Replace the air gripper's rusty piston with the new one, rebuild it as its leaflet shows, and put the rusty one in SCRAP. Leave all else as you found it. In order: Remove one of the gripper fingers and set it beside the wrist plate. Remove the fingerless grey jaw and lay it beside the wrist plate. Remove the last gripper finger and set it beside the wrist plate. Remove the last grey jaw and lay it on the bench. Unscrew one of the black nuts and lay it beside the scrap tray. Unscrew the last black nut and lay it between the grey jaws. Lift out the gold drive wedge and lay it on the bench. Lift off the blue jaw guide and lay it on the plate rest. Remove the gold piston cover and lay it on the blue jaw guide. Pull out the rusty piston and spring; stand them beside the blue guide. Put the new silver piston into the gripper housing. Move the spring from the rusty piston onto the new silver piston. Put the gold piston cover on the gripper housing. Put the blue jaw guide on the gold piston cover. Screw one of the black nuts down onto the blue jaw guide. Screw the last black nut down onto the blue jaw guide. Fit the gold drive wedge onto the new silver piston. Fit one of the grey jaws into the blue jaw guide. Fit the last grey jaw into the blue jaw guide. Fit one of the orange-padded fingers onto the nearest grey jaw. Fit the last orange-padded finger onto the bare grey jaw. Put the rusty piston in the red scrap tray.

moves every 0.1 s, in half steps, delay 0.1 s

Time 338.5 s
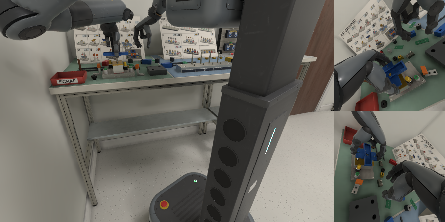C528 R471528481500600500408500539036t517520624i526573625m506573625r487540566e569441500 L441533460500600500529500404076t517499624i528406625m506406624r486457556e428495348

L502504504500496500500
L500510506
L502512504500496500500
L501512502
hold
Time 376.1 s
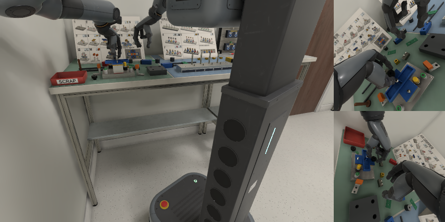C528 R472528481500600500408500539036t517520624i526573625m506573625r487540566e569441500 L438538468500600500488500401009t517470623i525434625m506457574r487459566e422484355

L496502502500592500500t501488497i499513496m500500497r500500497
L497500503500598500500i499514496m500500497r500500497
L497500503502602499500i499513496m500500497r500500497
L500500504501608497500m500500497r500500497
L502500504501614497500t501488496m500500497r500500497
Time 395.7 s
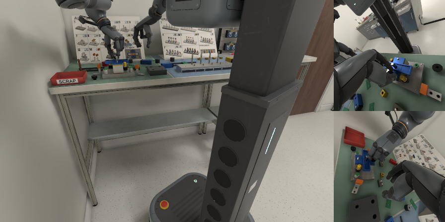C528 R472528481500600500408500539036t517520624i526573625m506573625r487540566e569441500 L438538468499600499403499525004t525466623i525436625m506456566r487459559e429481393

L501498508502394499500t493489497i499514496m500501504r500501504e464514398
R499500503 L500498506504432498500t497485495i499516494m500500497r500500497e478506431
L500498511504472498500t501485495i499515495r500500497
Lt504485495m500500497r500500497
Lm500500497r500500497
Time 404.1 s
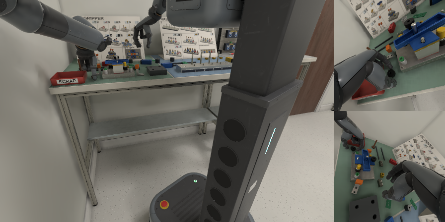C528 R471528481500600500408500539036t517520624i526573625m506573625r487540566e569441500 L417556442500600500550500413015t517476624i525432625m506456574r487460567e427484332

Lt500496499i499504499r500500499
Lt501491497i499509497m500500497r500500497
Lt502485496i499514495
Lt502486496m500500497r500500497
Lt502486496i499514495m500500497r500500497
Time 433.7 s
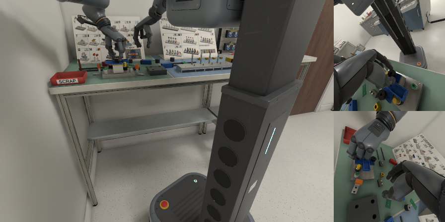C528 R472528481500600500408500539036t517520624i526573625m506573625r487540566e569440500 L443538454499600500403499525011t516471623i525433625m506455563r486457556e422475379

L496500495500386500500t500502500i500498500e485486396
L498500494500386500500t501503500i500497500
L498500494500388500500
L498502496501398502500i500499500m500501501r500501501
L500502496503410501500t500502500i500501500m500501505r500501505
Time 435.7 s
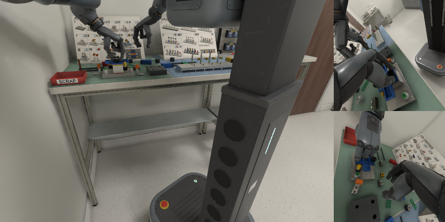C528 R471528481500600500408500539036t517520624i526573625m506573625r487540566e569440500 L442538453500600500401500490007t517469623i525435625m506456566r487460558e421480367

L507500506500614500500t502488497i499513496m500500498r500499499e518490605
L506498504499582498500t501494499i500506499m500500499e515492574
Lt499500500i500499500m500500501r500501501
L503500503500478500500t499500500i500499500
L501500502501424502500t499501500i500499500
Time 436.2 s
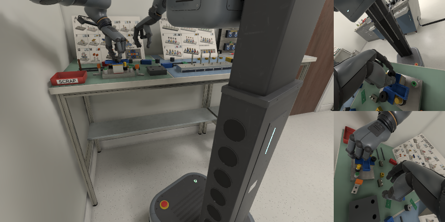C528 R471528481500600500408500539036t517520624i526573625m506573625r487540566e569441500 L443538454500600500407500538010t517471624i525433625m506456566r487460558e423478380

L497500499498394501500t499501500i500498500
L496500495500388500500t500502500e483488397
L495500493500388500500t500502499
L498500494500386500500t500503500m500500502r500500501
L500500496500392500500m500500504r500500503
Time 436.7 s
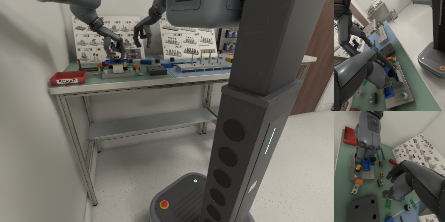C528 R472528481500600500408500539036t517520624i526573625m506573625r487540566e569440500 L442538453499600499419498441014t516474623i526431625m506456566r487460559e419475355

L500500496503400501500i500501500
L502502495503406501500t501496500i500505500m500500507r500500507e517522437
L505502496500406500500t501495500i500501500
L503500497501410502500t501495500e524558469
L499498498503440503500t501500500i500503499
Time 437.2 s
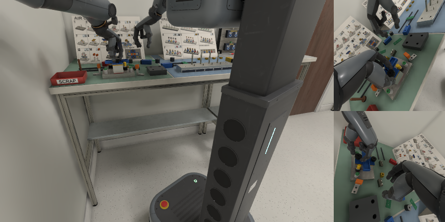C528 R472528481500600500408500539036t517520624i526573625m506573625r487540566e569440500 L442538452501600498486498401011t517471624i525432625m506456574r487460566e422478342

L498500501503478501500t500495498i499509498m500500499r500500499
L499502503500528500500t501490497i499514496m500500497r500500497e490474506
L499502503500566500500t500491498i499512497e477436518
L496500500500584500500t501489497i499513496m500500497r500500497
L496500500500588500500t502487496i499513496m500500497r500500497
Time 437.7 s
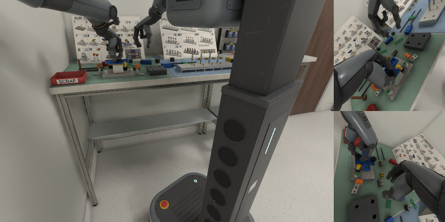C528 R472528481500600500408500539036t517520624i526573625m506573625r487540566e569440500 L443538453500600500474500403008t517470623i525435625m506456572r487460564e422477342

L496500502500588500500t502486496i499515495m500500497r500500497
L497500503499596498500t502487496m500500497r500500497
L500500504501606497500m500500497r500500497
L502498506501614497500m500500497
L502498506499616498500m500500497r500499498
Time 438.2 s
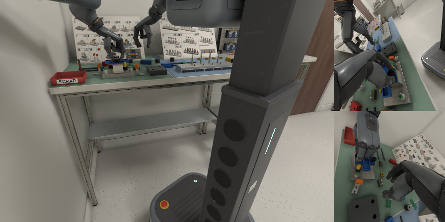C528 R471528481500600500408500539036t517520624i526573625m506573625r487540566e569440500 L442538453500600500405500469007t517469623i525435625m506456567r487460559e419477361

L504498505499616498500e514502611
L506498504500614500500m500499498r500499499
L506498504500584500500e516490576
L506498504500538500500r500499499
L503498503
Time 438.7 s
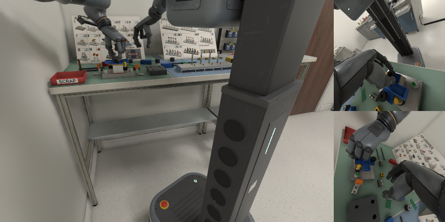C528 R471528481500600500408500539036t517520624i526573625m506573625r487540566e569440500 L443538454500600500411500545008t518470623i525435624m506455564r487458557e423476382

L503498503500502500500
Lt501488497i499513496r500499499
Lt501495499i500506499
Lt500501500i500499500r500501500
L503498501500468500500t500501500r500501501
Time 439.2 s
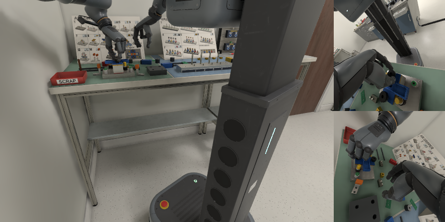C528 R471528481500600500408500539036t517520624i526573625m506573625r487540566e569440500 L443538454500600500411500545010t518471623i525434625m506455564r486457556e423476382

L501500502500422500500t500502500i500499500
L497500497500394500500t500502500i500498500e480496409
L496500495500386500500
L496500495500386500500
L498500494500388500500t500501500m500500501r500500501e494470403
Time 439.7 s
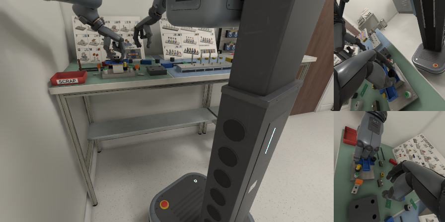C528 R471528481500600500408500539036t517520624i526573625m506573625r487540566e569440500 L442538454499600499409499459014t518474623i525432625m506455564r487458557e419475360

L498500496501396502500t499502500m500501505r500501505
L501500497503408501500
L503500497503414501500t499498500m500501510r500501508e510504442
L505500496502414499500t500496500m500500507e520548449
L503500497502412499500e525570461
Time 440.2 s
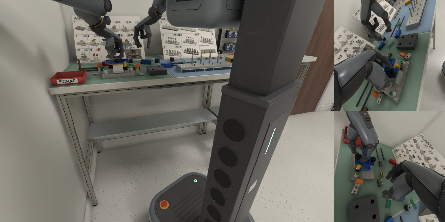C528 R472528481500600500408500539036t517520624i526573625m506573625r487540566e569440500 L442538453500600499473499404013t517473623i526431625m506457574r487460565e420474343

L501500497501430502500t500497500
L500500500502464504500t500497500
L498502501501508502500t500502500
L499502503500552500500t500498499i499505499m500500499r500500499
L497502503500580500500t500493498i499510498m500500497r500500497e479444524
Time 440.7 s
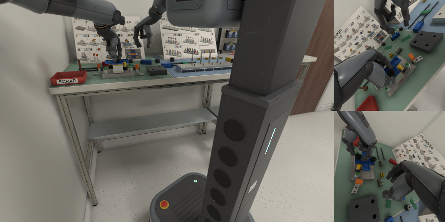C528 R472528481500600500408500539036t517520624i526573625m506573625r487540566e569440500 L442538453500600499488499401011t517471623i525432625m506456575r487459566e422478341

L496502502500588500500t500500501i500501500m500500501r500501500
L499498503500586500500t500499500i500502499m500500501r500500501
L499498503499592498500t500494499i499508498m500500499r500500499
L503498503501602497500t501487496i499515496m500500497r500500497
L503498503501612497500t501487496m500500497r500500497
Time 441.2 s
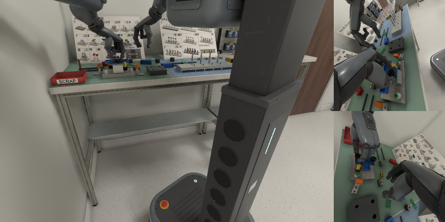C528 R472528481500600500408500539036t517520624i526573625m506573625r487540566e569440500 L442538453499600499424499435009t517470623i525433624m506456573r487460565e419473351

L503498503499614498500t501486496i499515496m500500497r500500497
L504496505499614498500m500500497r500500497
L506498504499616498500m500500497e517494608
L505498502500598500500t501492498i499509498m500500499r500500499
L505496502498556501500t500498500i500501500m500500501r500500501
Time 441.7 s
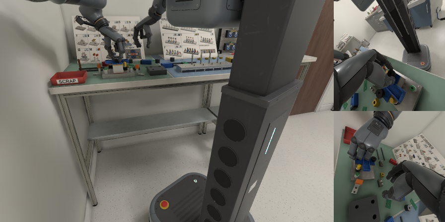C528 R471528481500600500408500539036t517520624i526573625m506573625r487540566e569441500 L443538454500600501408500538008t516470623i525434625m506456569r487460560e422476380

L503498503498502501500t500501500i500499500m500500502r500500502
L500498500498444501500i500498500e488494460
L497498499500404500500t499501499i500498499
L497500497500388500500t500501500i500498500
L496500495500386500500
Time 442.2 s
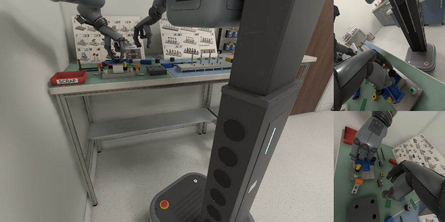C528 R472528481500600500408500539036t517520624i526573625m506573625r487540566e569440500 L443538454500600500400500498011t516472623i525432625m506456570r487460562e421476373

L497500493500386500500e492472397
L498500494501390502500t500503500i500501500m500500502r500500501
L500502496501402502500t500503500i500501500r500500502
L501500497500412500500t501500500m500500504r500500504
L503500497500414500500t501495500e515528446
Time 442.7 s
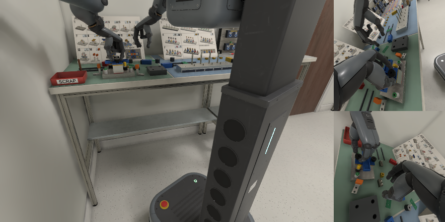C528 R472528481500600500408500539036t517520624i526573625m506573625r487540566e569440500 L442538453499600498452498412015t516475623i526431625m506456573r487460564e419469347

L505502496503412501500e528578452
L503500497503418501500t500496500e533594465
L499498498503448501500t500499500i500503500
L498500501501488502500t500494498i499509498m500500498r500500499
L499502503501536502500t501488497i499515496m500500497r500500497e487464505
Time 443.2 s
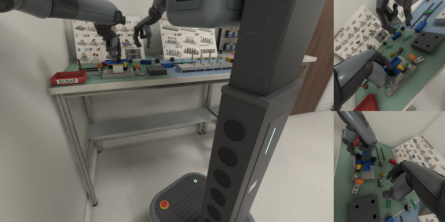C528 R472528481500600500408500539036t517520624i526573625m506573625r487540566e569440500 L443538452500600500503500400009t517470623i525433625m506456574r487460566e424483340

L499502503500570500500t501491498i499511497e473424524
L494502502500582500500t502488497i499511497m500500497r500500497
L494500502500584500500t502486496i499512496m500500497r500500497
L497500503500588500500i499514496m500500497r500500497
L498500505499596498500m500500497r500500497
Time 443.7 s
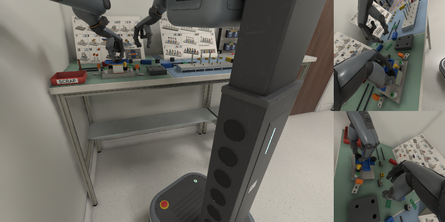C528 R472528481500600500408500539036t517520624i526573625m506573625r487540566e569440500 L442538453499600500437499422007t517469623i525435625m506456569r487460561e419472349

L500500504501608497500m500500497r500500497
L502500506501614497500
L502498506499616498500i499514495m500500497r500499498
L505498507499616498500e514502613
L507500506500612500500e518488605
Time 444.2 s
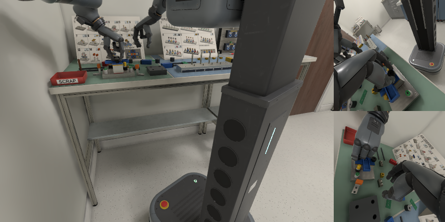C528 R471528481500600500408500539036t517520624i526573625m506573625r487540566e569440500 L443538453500600500401500513007t516469623i525435625m506456565r487459558e421477373

L506498504500578500500i499513496m500499498r500499499
hold
L505498502498508501500
hold
L505498502500502500500t501488496i499511496r500499499
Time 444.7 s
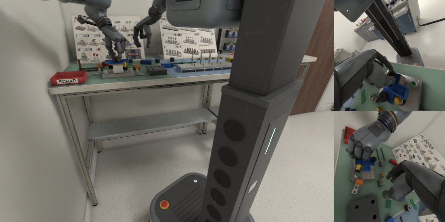C528 R471528481500600500408500539036t517520624i526573625m506573625r487540566e569440500 L443538453500600500411500545008t517469623i525435625m506455563r487458557e423476382

Lt501495499i500505499r500499500
L505500502500498500500t500501500i500499500r500501500
L503500503500464500500t500501500r500501501
L501500502500420500500t500501500i500498500
L497500497500394500500t500501500i500498500e480492409
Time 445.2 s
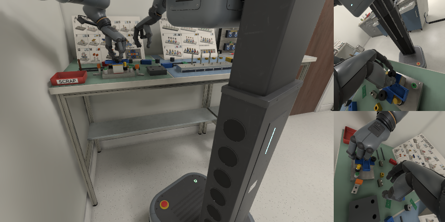C528 R472528481500600500408500539036t517520624i526573625m506573625r487540566e569440500 L443538454499600500402499519012t517472624i525433625m506455563r487458557e421476376

L495500493500386500500t500502500i500497500
L496500495500386500500i500498500
L498500494500386500500t500503500m500501503r500501502
L500500496500396500500i500501500m500500506r500501505
L501500497503408501500t500502500i500501500m500500506r500501505
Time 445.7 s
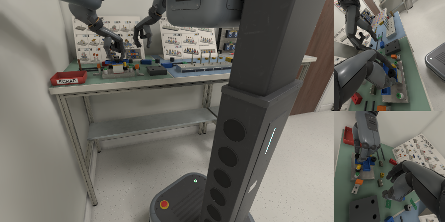C528 R472528481500600500408500539036t517520624i526573625m506573625r487540566e569440500 L442538453499600498433498426015t517475624i526430625m506456566r487459559e419470351

L501502497503416501500t500496500i500503500m500501509r500501507e509500449
L505502496502414499500t500495500i500500501e519546451
L505500496500412500500i500499500e530588457
L501498497501430502500t500496500i500499500
L497500499502466504500t500497499i499506498
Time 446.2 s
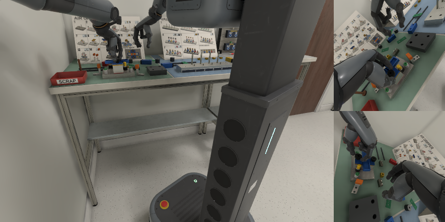C528 R472528481500600500408500539036t517520624i526573625m506573625r487540566e569440500 L442538452501600499502499400010t517471624i526431625m506457575r487460566e423482340

L499502503501512502500t501492498i499513497m500500497r500499498
L501502502500556500500t501489496i499515496r500500497e480444515
L498502501500578500500t502486496i499514496m500500497e474424530
L496500502500584500500i499514496m500500497r500500497
L496500502501586497500t502486496m500500497r500500497
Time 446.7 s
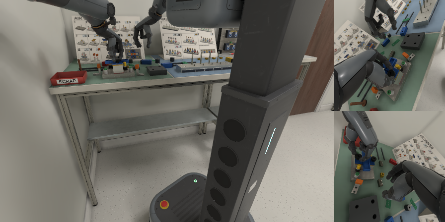C528 R472528481500600500408500539036t517520624i526573625m506573625r487540566e569440500 L442538453499600499457499410007t517469623i525434624m506457571r487460563e420471345

L497500503501592497500m500500497
L500500504499602498500m500500497r500500497
L502498506499612498500
L502498506501616497500m500500497r500499497
L504498505501616497500
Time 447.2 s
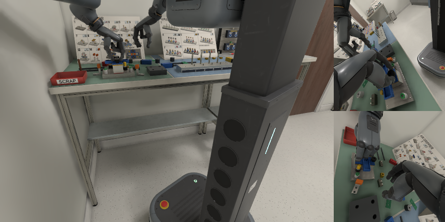C528 R471528481500600500408500539036t517520624i526573625m506573625r487540566e569440500 L442538453500600500402500481007t517469623i525434625m506456567r487459559e420476365

L506498504500616500500e517498610
L508498503498598501500m500499498r500499499
L505498502498556501500
hold
hold
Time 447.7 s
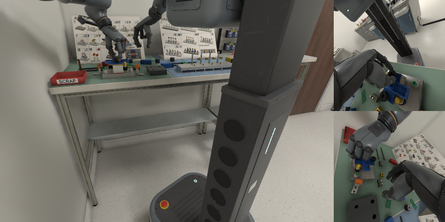C528 R472528481500600500408500539036t517520624i526573625m506573625r487540566e569440500 L443538454500600500411500545008t518470623i525435625m506455564r487458557e423476382

hold
Lt499491498i499508498
L502500499500494500500t500499500i500501500
L500500500500456500500t500501500i500499500e488492462
L499500498500412500500t500501500i500499500
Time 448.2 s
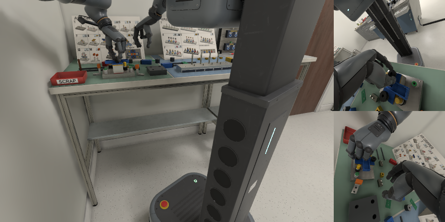C528 R472528481500600500408500539036t517520624i526573625m506573625r487540566e569440500 L443538454499600500406500533011t518472624i525434625m506455564r487458557e422475379

L497500497500390500500t500501500i500498500
L496500495500386500500t500502500i500497500e484484394
L496500495500388500500t501502500i500498500
L498500494500390500500
L498500496501398502500t500502500m500501505r500501504
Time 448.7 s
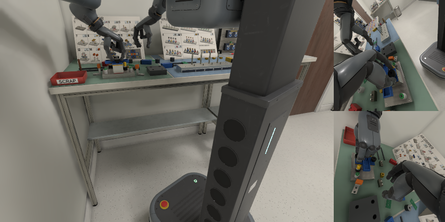C528 R471528481500600500408500539036t517520624i526573625m506573625r487540566e569440500 L442538453499600499423499437015t519474624i526431625m506455564r487458557e418471354

L500502496501408502500t499502500m500500506r500501505
L503500497502416499500t498495500i500501500m500500510r500501509e511510448
L503500497502418499500m500500507e519550451
L501500497501416502500
L499500498502436504500t500499500i500502500r500500501
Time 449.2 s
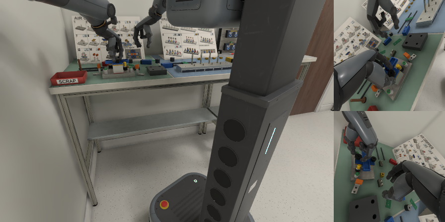C528 R471528481500600500408500539036t517520624i526573625m506573625r487540566e569440500 L443538452501600499492499400010t517471624i525431625m506456574r487459566e421476341

Lt501495498i500508498m500500499r500500499
L501502502502518499500t501489496i499514496m500500497r500500497
L501502502500558500500t502485495i499516495
L498500501500578500500m500500497r500500497
L496500502500584500500t501486496m500500497r500500497
